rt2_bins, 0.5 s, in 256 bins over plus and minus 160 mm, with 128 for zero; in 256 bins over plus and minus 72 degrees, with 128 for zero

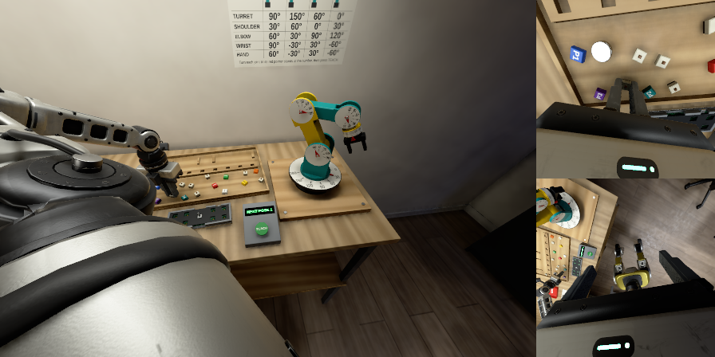R 402 -41 536, 0 0 -100, 0 -100 0, 110. L 159 585 28, 0 0 -100, 61 -79 0, 14. Base. Head 45 43. Camera 99 59 482, 52 52 -68, 71 -71 0

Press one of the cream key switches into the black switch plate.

0 128 128 128 128 128 128 0 124 118 158 128 128 132 236 128 128 128 128 128
